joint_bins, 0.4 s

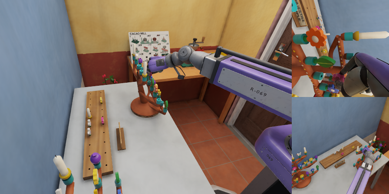R joints 62 91 33 33 -39 -95, 422 -577 1071, 9 -71 -70, 100 6 7, 0, tips 15 41 122, 16 60 122, 7 32 71, -8 28 65, -17 31 56. Torso joints 710. Base. Camera 606 158 1468, -17 -78 -60, -98 19 4

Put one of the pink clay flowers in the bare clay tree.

128 128 127 128 128 128 0 128 128 128 128 128 128 128 128 128 128 128 128 128 128 128 128 128 128 128
